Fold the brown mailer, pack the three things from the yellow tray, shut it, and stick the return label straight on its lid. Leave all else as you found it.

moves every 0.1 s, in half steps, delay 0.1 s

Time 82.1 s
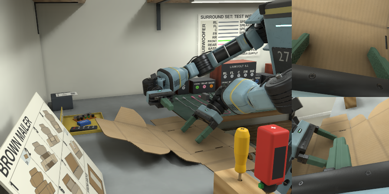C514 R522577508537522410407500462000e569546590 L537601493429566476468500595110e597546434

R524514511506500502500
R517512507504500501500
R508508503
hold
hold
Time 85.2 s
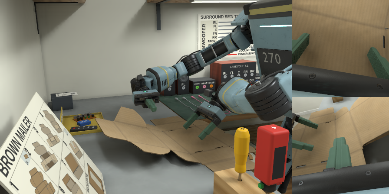C514 R504580517531526408405500468000e556545594 L541597493429565474466500594110e582549431

R457506525498510499500 L524506508
R454508511498514496500 L518508506
R448520499500520490500 L514510505
R443530490501524486500 L508512503
R442536487502524484500 L503512502e499500504
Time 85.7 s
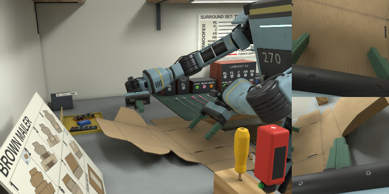C514 R490583521519524405402505482000e553545588 L546599495429566474465500594110e584552432

R446540490503524485500 L500510500
R458532489501520488500 L500506500
R473524490502514491500
R483518485502510494500e479484430
R490514473501508496500
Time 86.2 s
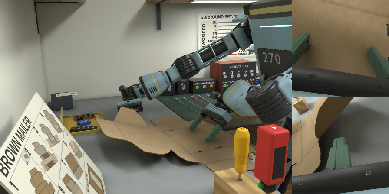C514 R479591519504524403401516500000e546544569 L546600495429566474465500594110e584552433

R496514462
R499514457501504498500e506514495
R498510452500504497500e508514493
R499508454e506514495
R502508457500502497500
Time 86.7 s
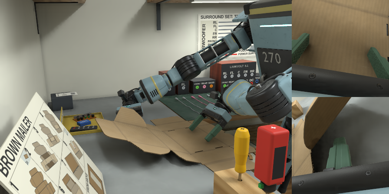C514 R478594507501523403402519504000e546545562 L546600495430566474465500594110e584552433

R503502462
R504498464
R506496462
R507494463497500500500
R506494472
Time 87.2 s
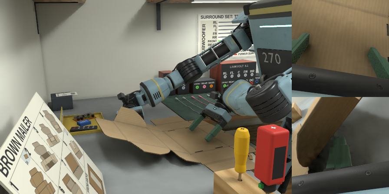C514 R479594496500523403402520504000e548548563 L546600495430566474465500594110e584552433

R504496481
hold
hold
hold
R501498498
R505494496500498500500
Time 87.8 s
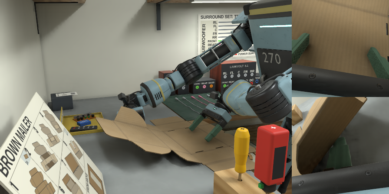C514 R480593493500522402402520504000e549550563 L546600495430566474465500594110e584552433

R511488496497496500500
R515478496494494501500
R517470500494492501500
R521468505494492501500
R524470508493492502500
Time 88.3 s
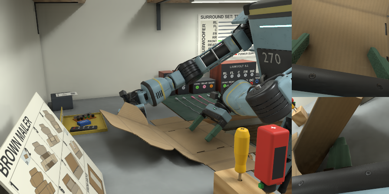C514 R483589492504519402402519499000e550550568 L546600495430566474465500594110e584552433

R523472509493492502500
R523472509493490502500
R527474510494488505500
R530476510494486508500
R532480511496484509500
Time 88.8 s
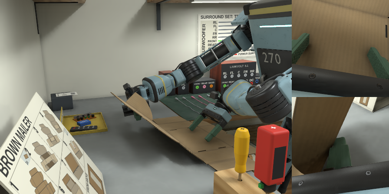C514 R490581495512514402402516490000e552551576 L546600495429566474465500594110e584552433

R533482512494484511500
R536484512493482512500
R537488514493482512500
R538492513494482511500
R538496513497482508500
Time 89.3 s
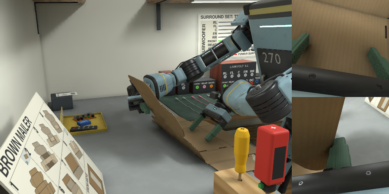C514 R499576498526511404404504474000e553551580 L546600495429566474465500594110e584552433

R537502514501480506500
R537506514502480504500
R537508514503480502500
R537514514506480502500
R535518516512480507500
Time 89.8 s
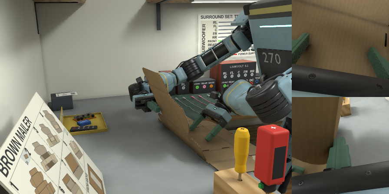C514 R509577502542513410410500457000e554550583 L546600495429566474465500594110e584552433

R531524518517480510500
R529528519521480513500
R527532517524482515500
R527532515525486516500
R526530512526494519500
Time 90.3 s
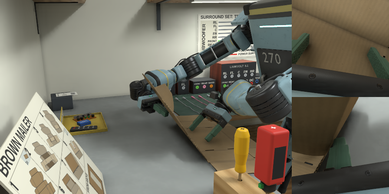C514 R518584506555532423419500441000e553547585 L546600495429566474465500594110e584552433

R523528509526500522500
R521528508527504520500e509478539
R514522505523506517500
R508514503516504512500
R506508502
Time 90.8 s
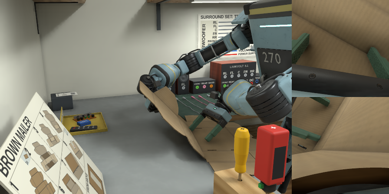C514 R523591509547558434419500441000e555543594 L546600495429566474465500594110e584552433

R502502501
hold
hold
L498504499
L500506497
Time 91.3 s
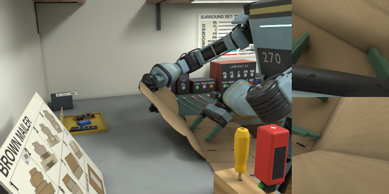C514 R524592509546562436419500442000e555542595 L546600495429566474465500594110e584552433

L501510498
L500510500
R496498499498502499500 L498510499500498500500
R488496499496506499500 L494510498500496500500
R480494497491508498500 L487510498501494498500
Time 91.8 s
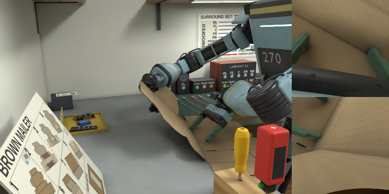C514 R524592509546561435418500442000e555542595 L546601495429565473465500594110e584552433

R475494497490508497500 L480510497501494498500
R469494495488510496500 L475512497501492498500
R466492495486512495500 L475512497500490497500
R464490496485512494500 L475512497500490497500
R462490494483512493500 L474512495500490497500
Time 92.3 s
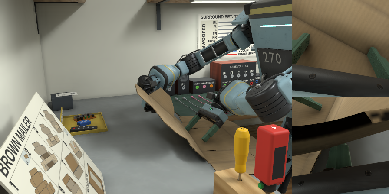C514 R517590508541553426414497450000e555544593 L542600495430565470460499592109e584552436

R460490493483514493500 L471512496498490499500
R462492492485514494500 L472512494498490499500
R460490493485514494500 L472512494498488499500
R463490493483514493500 L470514493498488499500e497494518
R465490494484514491500 L473514493500490497500
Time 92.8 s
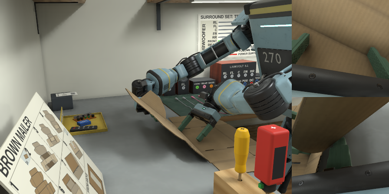C514 R507587506534538414408496462000e555548588 L536600495433565465453499588110e584552439

R466492495486512492500 L475514494500490497500
R469492495488510493500 L475514494500490497500
R475492494489510494500 L476514495500490497500
R479494495491508496500 L482514494497492498500
R485496497495504496500 L485514494497494498500
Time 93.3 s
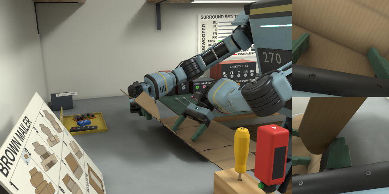C514 R499585505526524407404498472000e554550582 L531600495436565460446498584110e583550443

R491498498497502498500
R496500499
hold
hold
hold
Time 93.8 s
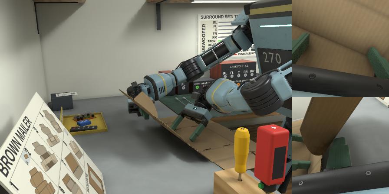C514 R497584504525520405403499475000e553550580 L529600495436565459445499584110e583550444

hold
R497502500
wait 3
R491504498500502500500
R484510498503504500500
R480514497503506500500
R478518496503506500500
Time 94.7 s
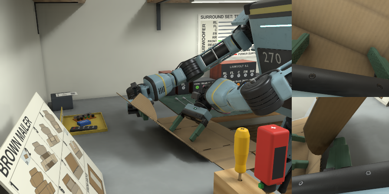C514 R496585504523521405403500476000e553550579 L529600495436565459445499584110e583550444

R475522497501508498500
R475522494502510497500 L498512493
R476522495503516492500 L502506494501496496500
R478520493503520490500 L506500495502496494500
R479520495502522487500 L510492497503494492500
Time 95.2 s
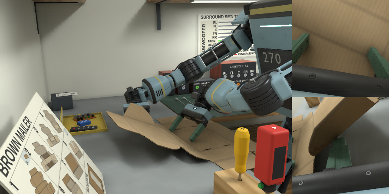C514 R489591503515523404401503485000e551550574 L529600495437566459445499583110e583550444

R480516493502522487500 L512484504504494491500
R485516494502518491500 L515486506506494492500
R490514497502512494500 L516490505506496492500
L519496501506502489500
R498502499501502498500 L517498500507510488500
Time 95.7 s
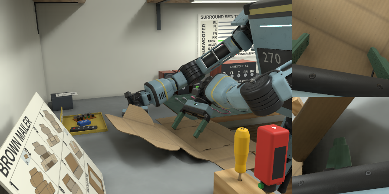C514 R485595501501524403401513502000e553553575 L533597495444572459441500581110e583550444

L518502499508516486500
L521502495509520484500e495496459
L524504495507522483500
L523506492507522483500
L519508494508518486500
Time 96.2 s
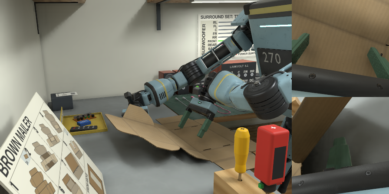C514 R484595501500524403401514503000e553553575 L538597495449582473454501589110e582550434

L515508493507512490500
L508504496504506495500
L503502500
hold
hold
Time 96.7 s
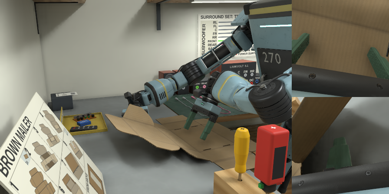C514 R485595501500524403401514503000e553553575 L542599493453586482463500593110e583551428

hold
hold
L508502503500504500500
L517502507500506500500
R501500498 L523504509500508500500
R500500497 L524506511498510499500
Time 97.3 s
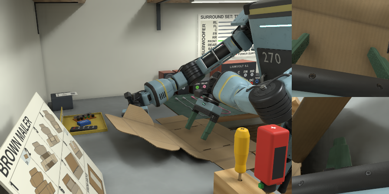C514 R485595501500524403401514503000e553553575 L543599494453586483466500594110e584551428

L520508507498510499500
R500500497500498500500 L511508506500508500500
L506508502
R500498497 L503510502
L502510501
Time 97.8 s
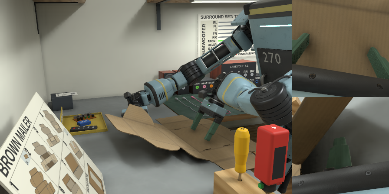C514 R484595500501524403401514503000e553553574 L548601496452586486473501596110e585552427

L500510500
R500500500500498500500 L498510499
L496510499500502497500
R497498498 L491510498500504497500
L487510498500506500500
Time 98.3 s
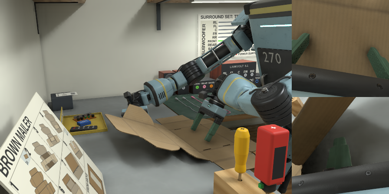C514 R485595500502524403401513502000e553552573 L548601496452586486473500596110e585553427

R498498499 L482508494500506500500e494490491
R498500499500498500500 L480508493500506500500
R498498499 L479508492500506500500
R500498497 L480510493500506500500
R500500497 L483510493498504499500
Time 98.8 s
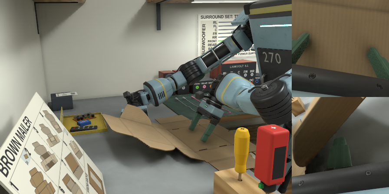C514 R485594500503524403401513501000e552552572 L544601496451586489478500598110e584551426

R498500496 L486510492
L489510492500502500500
R498500499500498500500 L490508493
hold
hold
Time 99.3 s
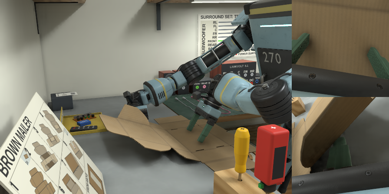C514 R485594499503524403401513500000e552552572 L542601495451587490481500598110e583550424

hold
R501494498499500502500 L495508496499500504500
R506488495 L495508496497500510500
R511482496496498502500 L497508498497500515500
R516478499495496504500 L498508499496500519500
